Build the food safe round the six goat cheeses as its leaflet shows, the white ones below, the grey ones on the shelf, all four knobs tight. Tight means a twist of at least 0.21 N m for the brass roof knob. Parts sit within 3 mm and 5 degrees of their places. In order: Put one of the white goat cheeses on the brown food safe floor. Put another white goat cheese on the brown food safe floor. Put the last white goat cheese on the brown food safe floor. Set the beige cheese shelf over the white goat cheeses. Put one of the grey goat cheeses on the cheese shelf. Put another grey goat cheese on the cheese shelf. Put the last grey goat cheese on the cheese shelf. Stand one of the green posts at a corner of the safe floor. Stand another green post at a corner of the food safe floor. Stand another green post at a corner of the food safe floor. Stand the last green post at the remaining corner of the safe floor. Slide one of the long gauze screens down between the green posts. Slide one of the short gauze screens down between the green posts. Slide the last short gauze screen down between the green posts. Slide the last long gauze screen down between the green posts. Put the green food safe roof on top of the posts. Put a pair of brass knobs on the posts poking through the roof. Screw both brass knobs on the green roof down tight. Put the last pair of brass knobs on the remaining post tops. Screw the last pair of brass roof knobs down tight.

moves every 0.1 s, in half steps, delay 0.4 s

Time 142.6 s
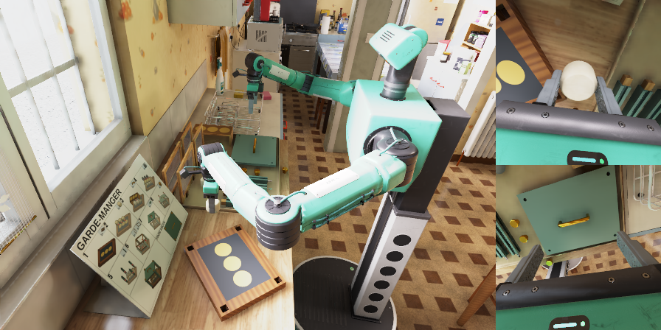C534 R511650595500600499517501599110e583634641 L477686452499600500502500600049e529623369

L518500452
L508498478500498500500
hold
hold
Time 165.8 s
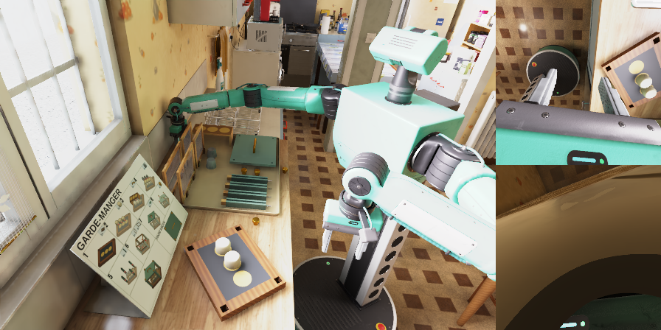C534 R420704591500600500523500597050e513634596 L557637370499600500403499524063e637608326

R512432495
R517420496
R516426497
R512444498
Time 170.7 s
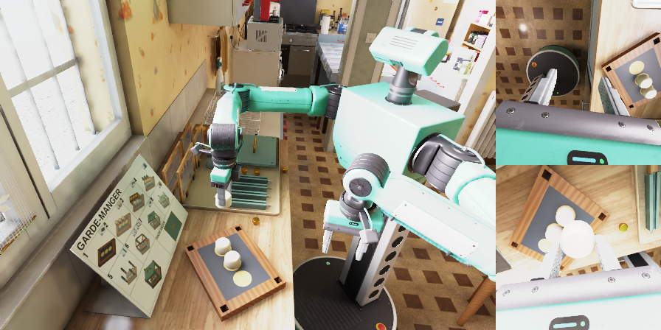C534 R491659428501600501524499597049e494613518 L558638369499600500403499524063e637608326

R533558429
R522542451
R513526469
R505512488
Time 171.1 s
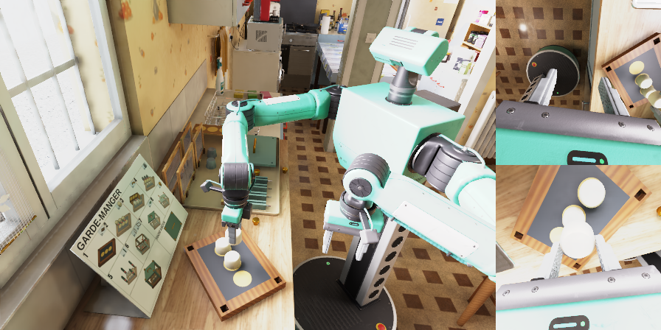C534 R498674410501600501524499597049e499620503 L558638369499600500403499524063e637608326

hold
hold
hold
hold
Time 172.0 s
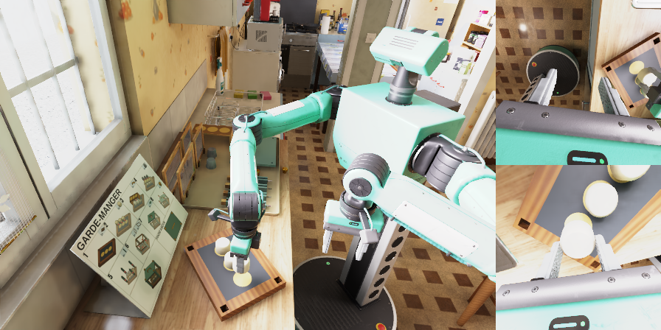C534 R503684397501600500524500597049e505625491 L558638369499600500403499524063e637608326

R504504502
R506514501
R506528501
R507536499
R506536501
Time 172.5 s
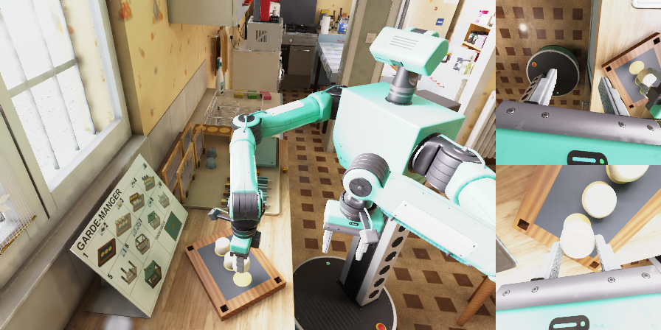C534 R503684397501600500524500597049e505625491 L558638369499600500403499524063e637608326

R504532502
R501526502
R503520503
R501512504
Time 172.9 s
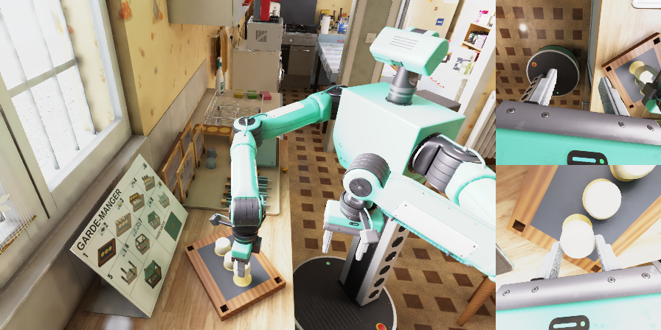C534 R505691397501600500524500597049e506629490 L558638369499600500403499524063e637608326

R501506504
hold
R500500503500500500514
hold
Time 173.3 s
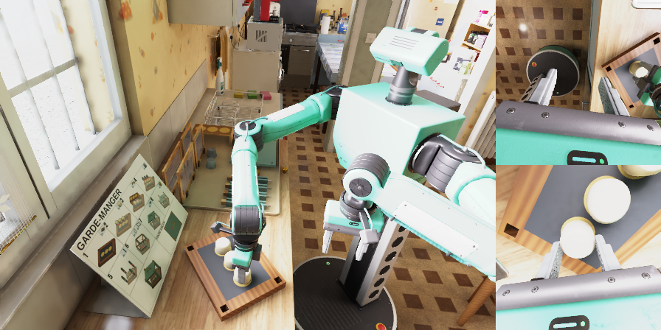C534 R505696396501600500524500597049e506631490 L558638369499600500403499524063e637608326

hold
R503498503
hold
hold
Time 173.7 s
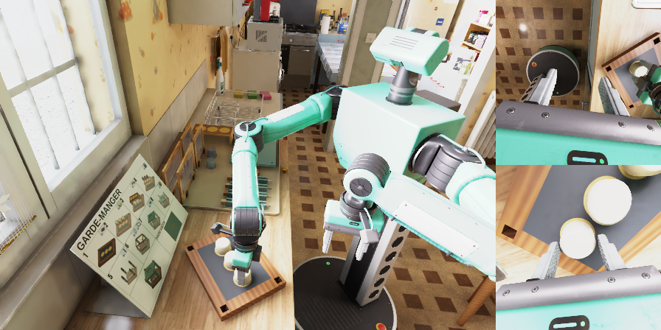C534 R505697397501600500524500597063e507632490 L558638369499600500403499524063e637608326

hold
R500490503
R501480504
R501462507
R500448513500504500500
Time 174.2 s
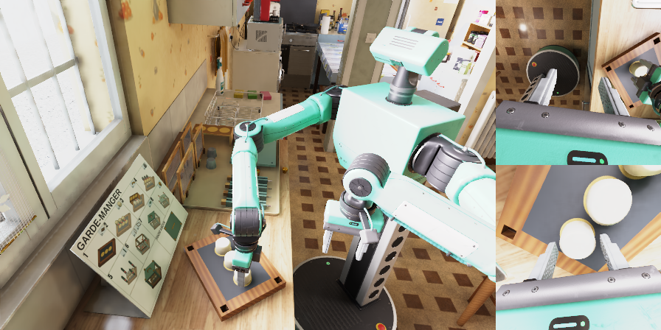C534 R505697397501600500524500597063e506632490 L558638369499600500403499524063e637608326

R494436531500512500500
R489432553500522500540
R482438582500532500540
R477444604500540500540
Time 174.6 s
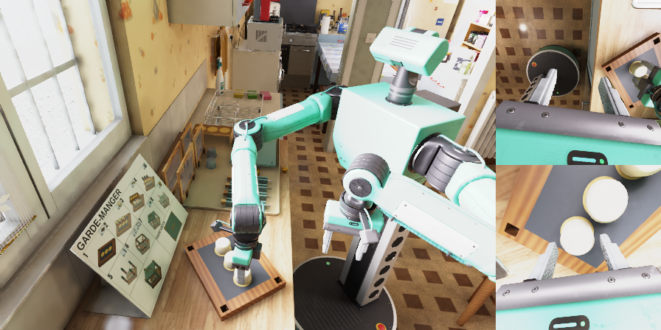C534 R505693397501600500524500597063e506630491 L558638369499600500403499524063e637608326

R473450618500546500524
R474452622500548500500
R475456624502550499500
R474456622502550499500
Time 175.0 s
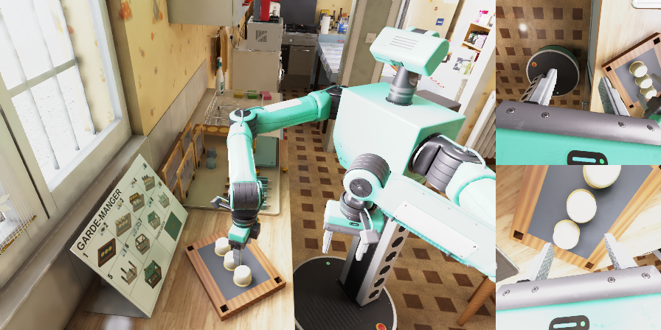C534 R502679410500600500542500591098e498622507 L558638369499600501403499524063e637608326

R474456622502550499500e493476614
R473458625502550499500
R472464627502548499500
R472470629502550499500
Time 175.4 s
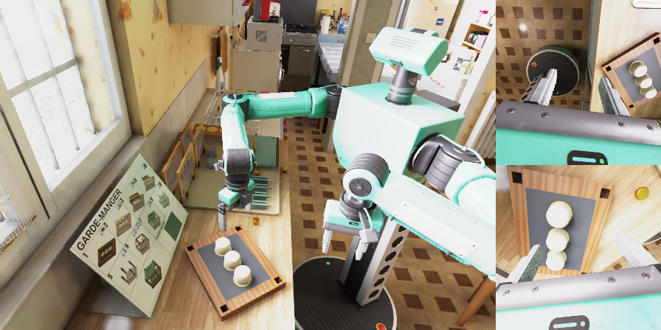C534 R497670432500600499567501574110e493618526 L558638369499600500403499524063e637608326

R472482629500550500500
R473490631500550500500
R473496634502550499500
R471498632502550499500e547498611
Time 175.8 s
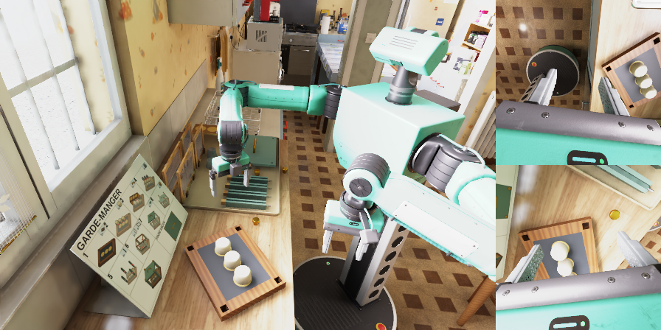C534 R490661461500600500591500541110e494614558 L558638369499600501403499524063e637608326

R472498629502550499500e552498605
R473498631503550500500e557498598
R474498630503548500500
R473498631501548502500
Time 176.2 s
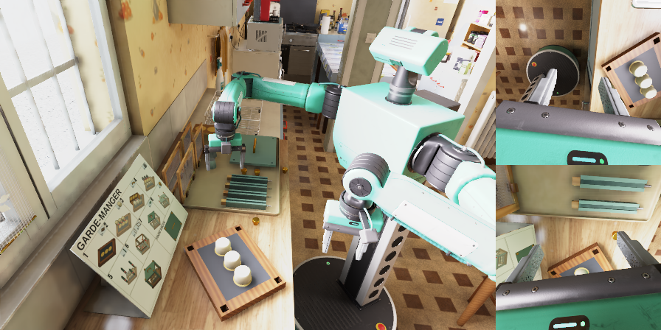C534 R484660488500600499600500506110e503614583 L558638369499600500403499524063e637608326

R473498628500548500500
R472498629500550500500
R472498629502550499500
R473500628503548500500
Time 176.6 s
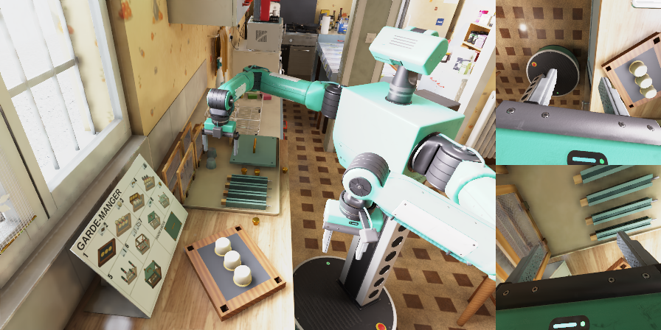C534 R478659512500600500597500474110e513614599 L558638369499600500403499524063e637608326

R473498628501548502500
R475498627501548502500
R473498628501550502500
R473498631501550502500
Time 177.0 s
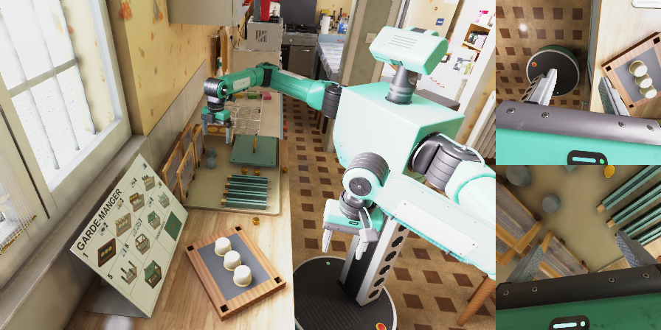C534 R471660543501600500578499438110e531615617 L558637370499600500403499524063e637608326

R473498628500548500500
R473502628502548499500
R475508624503548500500
R475516621501548502500
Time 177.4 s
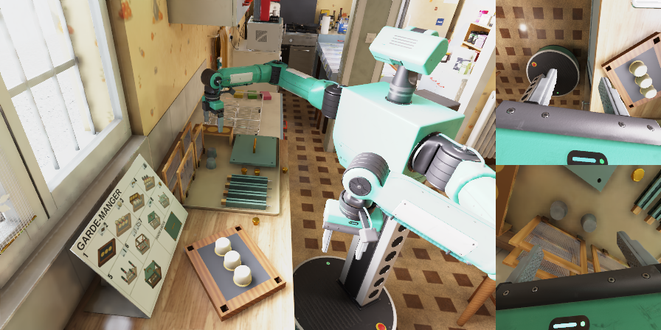C534 R465660570500600499551499414110e542614625 L558637370499600500403499524063e637608326

R478524609501544502500
R483526589501538502500
R487522563501526502500
R492514538501516502500
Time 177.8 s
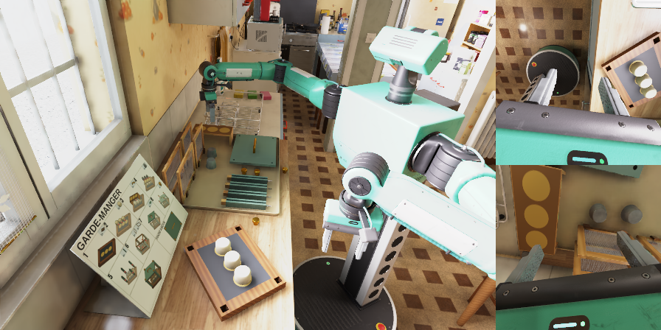C534 R459661597501600499518499402110e548614628 L557637370499600500403499524063e637608326

R498506517503508500500
hold
hold
hold
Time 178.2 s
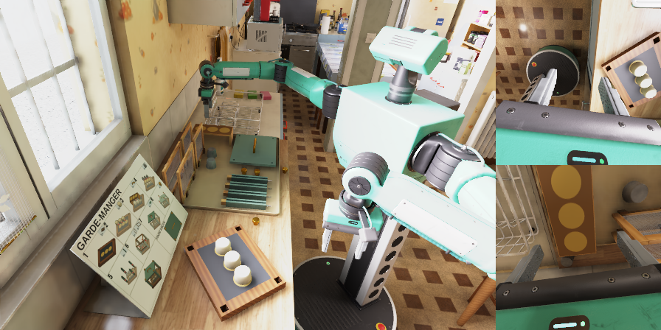C534 R455667615500600499493499400110e548614628 L557637370499600500403499524063e637608326

hold
hold
R502496496
hold
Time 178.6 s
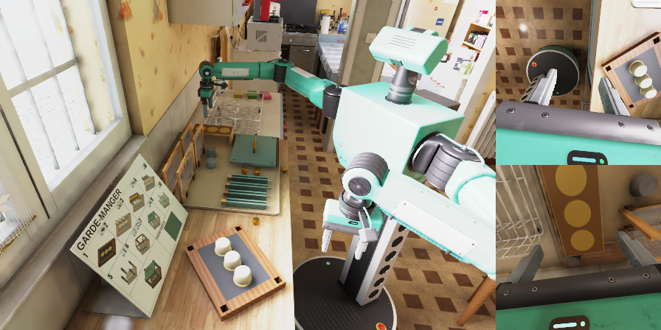C534 R455667616500600500491500400110e548614628 L557637370499600500403499524063e637608326

R502496496
hold
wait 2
R509510498
R514524499
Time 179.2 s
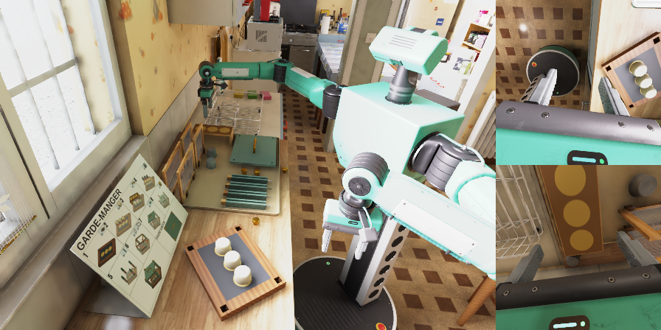C534 R455667615500600500491500400110e548614628 L557637370499600500403499524063e637608326

R522544498498500501500
R526560497
R524568498
R516568497
R509562498
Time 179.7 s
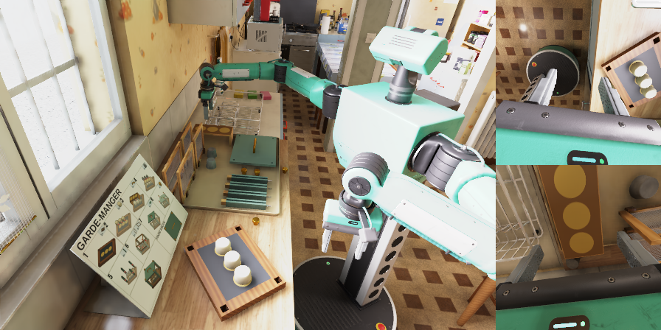C534 R456671615500600500491500400110e550614629 L557637370499600500403499524063e637608326

R504556499
R503546500
R502538499
R504526499
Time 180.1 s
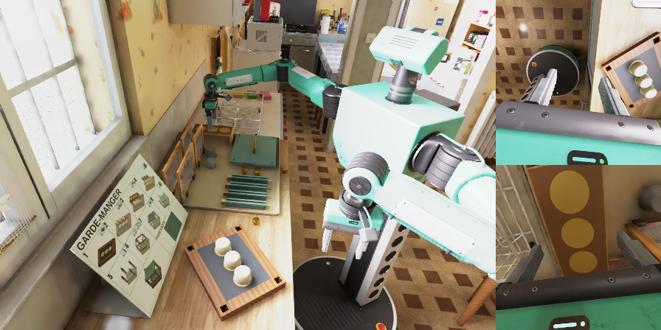C534 R460684615500600500491500400110e551614629 L558637370499600500403499524063e637608326

R503514497
hold
hold
R503498500
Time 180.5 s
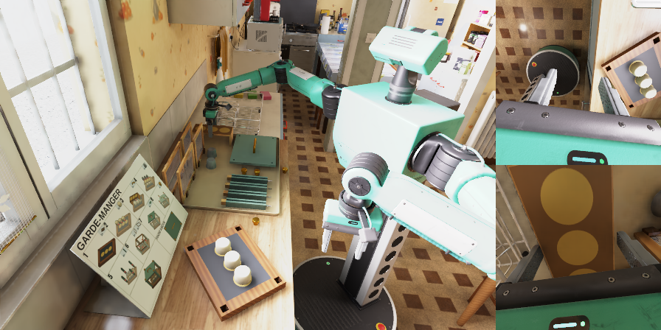C534 R460696615500600499491499400110e549615628 L557637370499600500403499524063e637608326

hold
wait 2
R503496500501500502460
R502496499501500502460
R502496499500500500460
